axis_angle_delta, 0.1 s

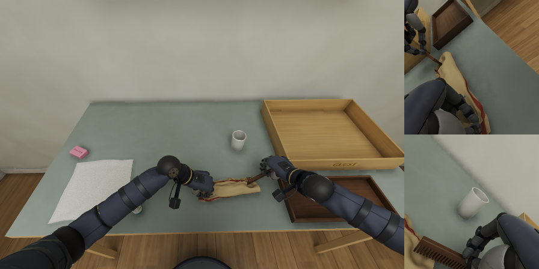R 463 -247 66, 24 9 -97, 91 33 26, 0, tips 13 47 120, 21 53 122, 7 56 124, -10 43 56, -22 42 51. L 392 -5 17, 0 0 -100, -6 100 0, 0, tips 16 -41 122, 17 -55 124, 6 -45 63, -11 -43 56, -22 -41 51. Base. Head 0 49. Camera 128 0 674, 66 0 -75, 0 -100 0

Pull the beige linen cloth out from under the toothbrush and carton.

right position: 0.0 0.0 0.0; rotation: -0.52 -0.49 -0.70 0.2; thumb: 0.7 2.4 -1.4; index: 0.0 -1.0 -0.4; middle: -0.2 -1.4 -0.8; ring: 0.0 0.0 0.0; little: 0.0 0.0 0.0
left position: 0.0 0.0 0.0; thumb: 0.1 -0.8 -0.3; index: 0.2 1.0 -0.4; middle: 0.0 0.0 0.0; ring: 0.0 0.0 0.0; little: 0.0 0.0 0.0
base: 0.0 0.0 0.0
